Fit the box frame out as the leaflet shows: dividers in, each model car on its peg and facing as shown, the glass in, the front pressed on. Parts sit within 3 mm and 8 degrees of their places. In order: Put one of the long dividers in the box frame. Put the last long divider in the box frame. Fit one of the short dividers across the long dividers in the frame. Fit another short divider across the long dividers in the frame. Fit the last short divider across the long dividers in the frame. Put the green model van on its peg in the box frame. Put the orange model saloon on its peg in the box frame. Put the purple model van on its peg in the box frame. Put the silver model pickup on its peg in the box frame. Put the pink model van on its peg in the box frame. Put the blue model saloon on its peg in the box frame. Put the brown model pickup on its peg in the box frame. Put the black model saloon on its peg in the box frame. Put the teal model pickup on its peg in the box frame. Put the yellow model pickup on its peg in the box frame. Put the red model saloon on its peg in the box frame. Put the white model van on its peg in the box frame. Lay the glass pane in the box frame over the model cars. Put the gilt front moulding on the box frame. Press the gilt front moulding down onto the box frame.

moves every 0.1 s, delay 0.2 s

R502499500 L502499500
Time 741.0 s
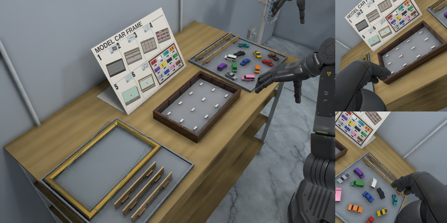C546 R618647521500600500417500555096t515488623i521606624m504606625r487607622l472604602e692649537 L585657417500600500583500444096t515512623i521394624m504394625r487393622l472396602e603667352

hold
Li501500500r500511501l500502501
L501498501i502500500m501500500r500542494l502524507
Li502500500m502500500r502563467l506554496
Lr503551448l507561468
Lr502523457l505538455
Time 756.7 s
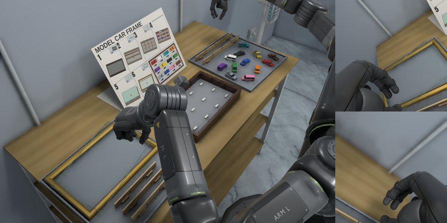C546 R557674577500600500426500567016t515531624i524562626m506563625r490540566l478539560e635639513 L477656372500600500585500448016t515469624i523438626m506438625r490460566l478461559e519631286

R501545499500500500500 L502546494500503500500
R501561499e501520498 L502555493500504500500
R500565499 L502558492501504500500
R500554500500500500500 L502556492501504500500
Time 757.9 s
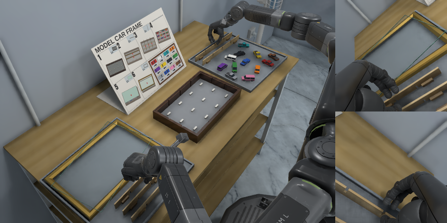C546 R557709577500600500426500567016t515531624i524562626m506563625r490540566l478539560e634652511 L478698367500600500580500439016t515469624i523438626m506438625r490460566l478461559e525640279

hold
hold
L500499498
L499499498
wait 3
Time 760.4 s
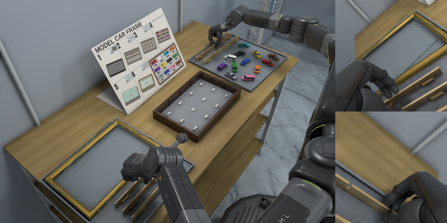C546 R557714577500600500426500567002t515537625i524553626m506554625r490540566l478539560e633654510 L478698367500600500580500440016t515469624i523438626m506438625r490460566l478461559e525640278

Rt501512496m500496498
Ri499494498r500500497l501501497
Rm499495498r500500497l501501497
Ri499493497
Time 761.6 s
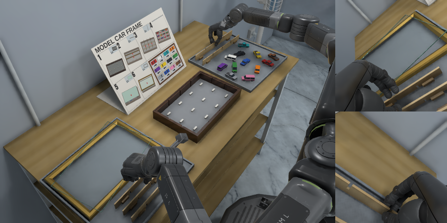C546 R557710577500600500426500567000t515538624i524552625m506554625r490541558l478541552e633653511 L478698367500600500580500440016t515469624i523438626m506438625r490460566l478461559e525640278

R491474486r500500502l500500502
R482484474500499500500i500498499r500500502e503492502
R476493464t501504499r500500502l501499502
R473497458500499500500i500499500
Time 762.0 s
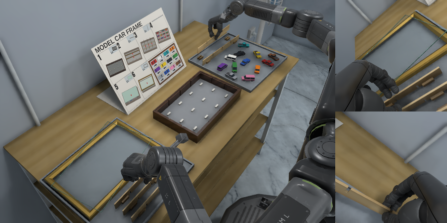C546 R553700572500600500425500567001t515537624i524552625m506554626r490542559l478541554e635649511 L478698367500600500580500440016t515469624i523438626m506438625r490460566l478461559e525640278

R473498455r500499502
R474499454500499500500l500500501
R476499453t500503499m500499499
R477499452500499500500
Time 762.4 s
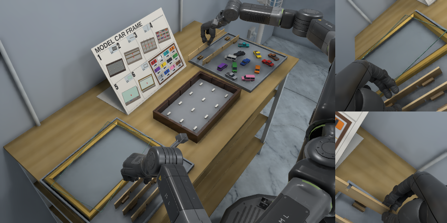C546 R542699555500600500425500566001t515537624i524553626m506554626r490541562l479540555e635649511 L478698367500600500580500440016t515469624i523438626m506438625r490460566l478461559e525641278

R479499451e490500499
R480499451499498500500
R482499451
R484499450
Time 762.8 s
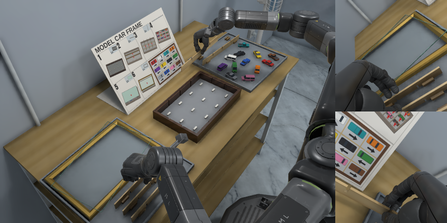C546 R533699536500600500424500565001t515537624i524553626m506554625r490541562l479540556e631650511 L478698367500600500580500440016t515469624i523438626m506438625r490460566l478461559e525641278

R486499450500499500500
R487499449
R489499449500499500500e483501496
R491499449500499500500
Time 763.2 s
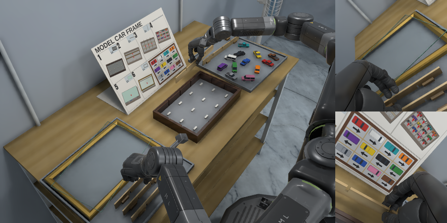C546 R528699518500600500423500564001t515537624i524553626m506554625r490541562l479540556e627651510 L478698367500600500580500440016t515469624i523438626m506438625r490460566l478461559e525641278

R492499448
R494499448
R496499448500499500500
R498499449
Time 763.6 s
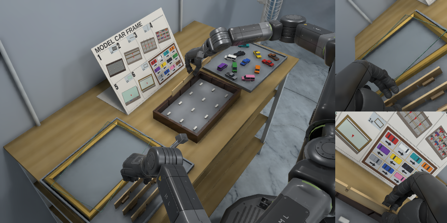C546 R524700498500600500422500563001t515537624i524553626m506554625r490541562l479540556e620653508 L478698367500600500580500440016t515469624i523438626m506438625r490460566l478461559e525641278

R499500452499498500500e479503491
R500500463
R501501476
R501504489
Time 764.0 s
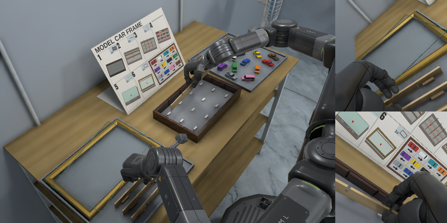C546 R522700477500600500421500561001t515537624i524553626m506554625r490541562l479540556e610655504 L478698367500600500580500440016t515469624i523438626m506438625r490460566l478461559e525641278

R501505497
R501504500
hold
R502499500
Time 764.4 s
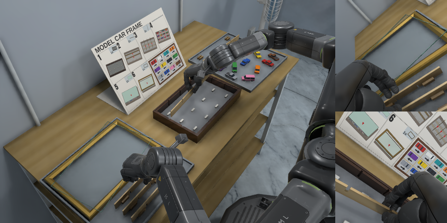C546 R522702474500600500421500561001t515537624i524553626m506554625r490541562l479540556e608657503 L478698367500600500580500440016t515469624i523438626m506438625r490460566l478461559e525641278

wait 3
R501499501
R501499502
R502499502
hold
hold
